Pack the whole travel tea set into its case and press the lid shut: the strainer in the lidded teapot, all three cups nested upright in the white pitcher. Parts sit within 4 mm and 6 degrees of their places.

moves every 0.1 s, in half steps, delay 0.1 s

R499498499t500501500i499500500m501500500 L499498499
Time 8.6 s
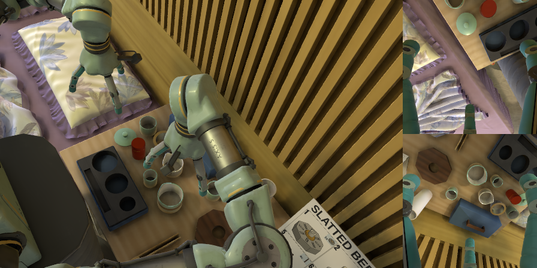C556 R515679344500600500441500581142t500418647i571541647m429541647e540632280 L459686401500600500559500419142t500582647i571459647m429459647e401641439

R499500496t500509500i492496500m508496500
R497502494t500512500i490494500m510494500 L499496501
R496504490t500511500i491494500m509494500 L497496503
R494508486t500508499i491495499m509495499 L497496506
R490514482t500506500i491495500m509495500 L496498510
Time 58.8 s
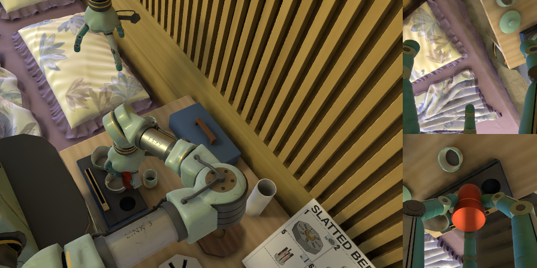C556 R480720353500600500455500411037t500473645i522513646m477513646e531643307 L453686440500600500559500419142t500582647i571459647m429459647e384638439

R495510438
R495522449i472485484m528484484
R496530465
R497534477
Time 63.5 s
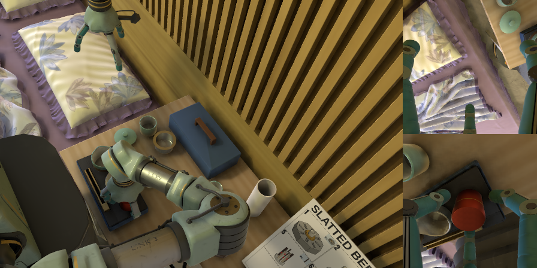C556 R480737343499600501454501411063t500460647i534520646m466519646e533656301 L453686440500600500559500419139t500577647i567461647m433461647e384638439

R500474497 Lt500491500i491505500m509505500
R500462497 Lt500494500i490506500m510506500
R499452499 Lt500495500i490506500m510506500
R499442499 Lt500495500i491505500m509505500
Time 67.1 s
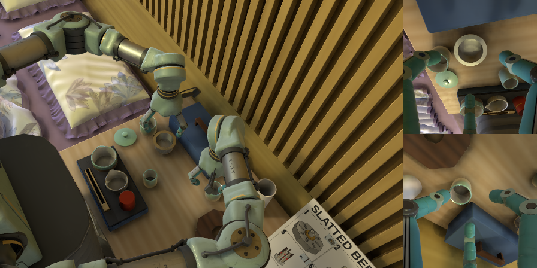C556 R539722358499600500431500573063t500460647i534520646m466519646e539654288 L502721400500600500583501444091t500554647i546473647m454473647e436663424

R520496506501520499500 L499542499
R516496504501514499500 L497530497
R510498502500510500500 L499520499
R506498500
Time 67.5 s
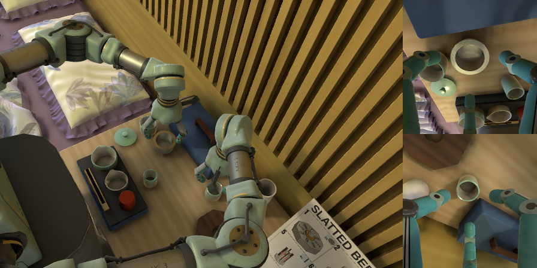C556 R543722359499600500440499580063t500460647i534520646m466519646e538654288 L502728400500600500583500444091t500554647i546473647m454473647e436667423

L499502499500498500500
hold
hold
hold
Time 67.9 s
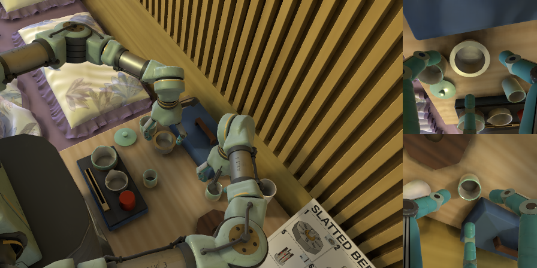C556 R544722359499600500441499581063t500460647i534520646m466519646e538655289 L502729400500600500583500444091t500554647i546473647m454473647e436667423

hold
hold
hold
R496498499
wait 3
L496502499
L496506499
L496514499e501520493
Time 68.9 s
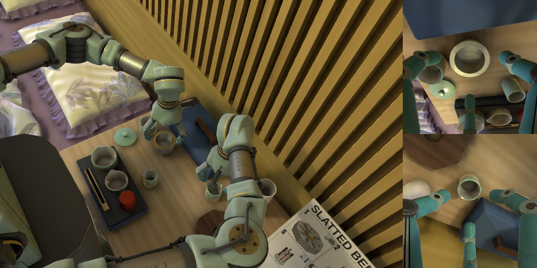C556 R543722359499600500441499581063t500460647i534520646m466519646e538655289 L502729400500600500583500445091t500554647i546473647m454473647e436667423

L496520499
L496524499
R499496499 L496526499
L494526497
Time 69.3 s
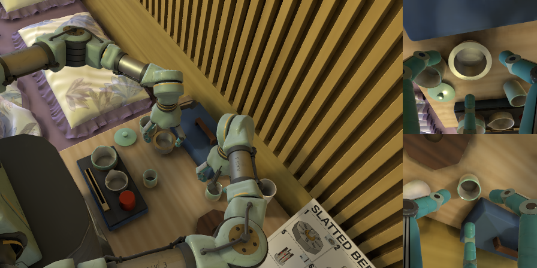C556 R543722359499600500441499581063t500460647i534520646m466519646e538655289 L502734400500600500583500445091t500554647i546473647m454473647e435671422

L496526496
L497528497
L497528497
L499522499
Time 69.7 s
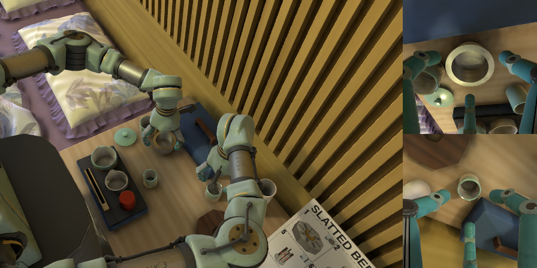C556 R543722359499600500441499581063t500460647i534520646m466519646e538655289 L501739400500600500583500445091t500554647i546473647m454473647e435674421

L500514500
L499508501
hold
hold
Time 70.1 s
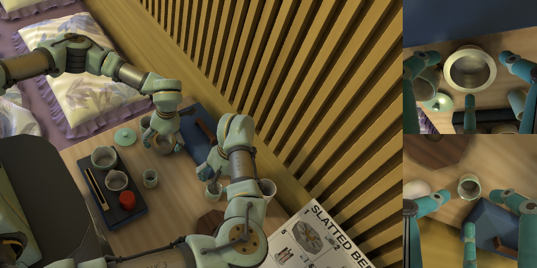C556 R543722359499600500441499581063t500460647i534520646m466519646e538655289 L501741400500600500583500444091t500554647i546473647m454473647e435675421

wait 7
Lt500495500i496502500m504502500
hold
Lt500495500i496502500m504502500
Lt500495500i496503500m504503500
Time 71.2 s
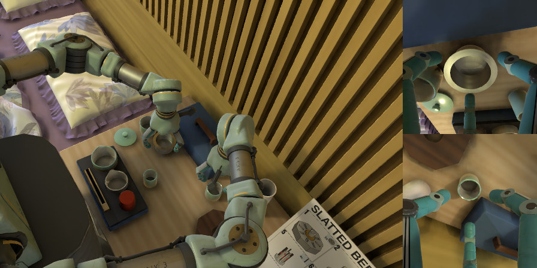C556 R543722359499600500441499581063t500460647i534520646m466519646e538655289 L501741400500600500583500445084t500550647i544475647m456475647e435675421

Lt500495500i496503500m504503500
Lt500495500i496503500m504503500
Lt500495500i496502500m504502500
Lt500495500i495502500m505502500
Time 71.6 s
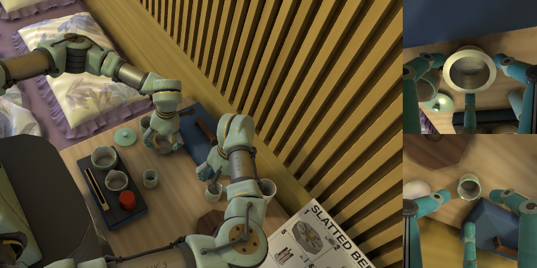C556 R543722359499600500441499581063t500460647i534520646m466519646e538655289 L501741400500600500583500445075t500545647i540477647m460477647e435675421

Lt500501500m505502500
Lt500498500i498501500m502501500
Lt500494499i494504499m506504499
Lt500489498i489507497m511507497
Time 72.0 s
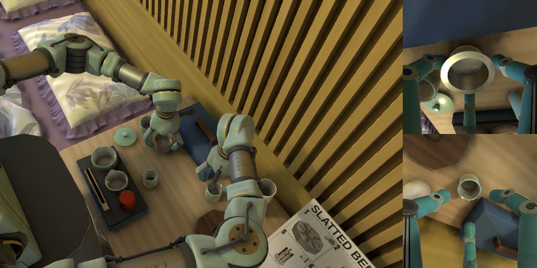C556 R543722359499600500441499581063t500460647i534520646m466519646e538655289 L501741400500600500583500445069t500543647i536479647m464479647e435675421

Lt500489497i486508496m514508496
Lt500488497i485509496m513508496
Lt500490498m513506497
hold
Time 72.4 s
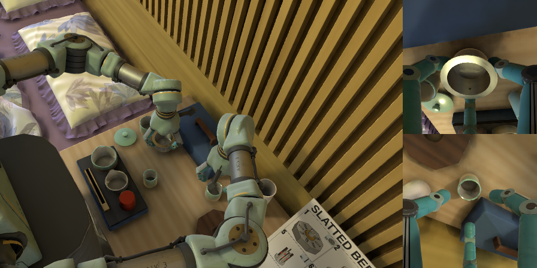C556 R543722359499600500441499581063t500460647i534520646m466519646e538655289 L501741400500600500583500445057t500536645i532481646m468483645e435675421

hold
L497494500i486508496
L497490500
L497484500
L497478500
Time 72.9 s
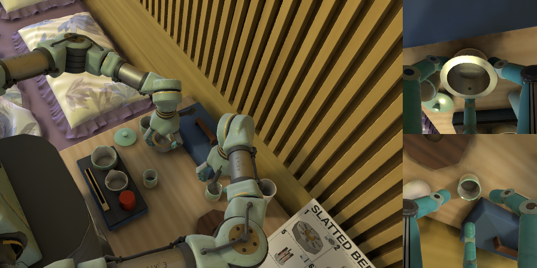C556 R543722359499600500441499581063t500460647i534520646m466519646e538655289 L501740400500600500583500444057t500536646i532481646m469482646e434675421

L497468500
L496460499m514505496
L496450499
L497444497
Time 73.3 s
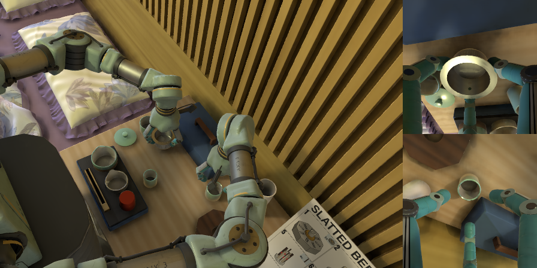C556 R543722359499600500441499581063t500460647i534520646m466519646e538655289 L501736400500600500583500445057t500536646i532481646m469482646e434672422

L496440499i486507497
L493436496
L482442490
L470448484i485508496
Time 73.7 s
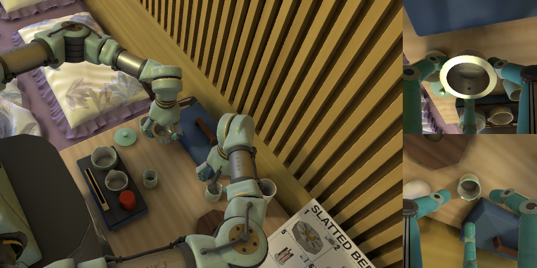C556 R543722359499600500441499581063t500460647i534520646m466519646e538655289 L501726400500600500583500445057t500535646i533481646m469481646e434666424

L458464477
L451478473
L445490470e473510512
L444496468e472516511
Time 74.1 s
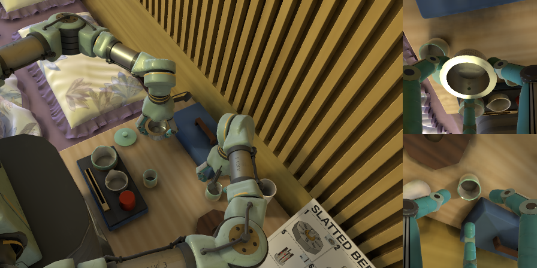C556 R543722359499600500441499581063t500460647i534520646m466519646e538655289 L495721397500600500583500444057t500535646i533481646m469481646e431664427

L441498468
L441498468
L441496468i485507496m514505496
L440498467
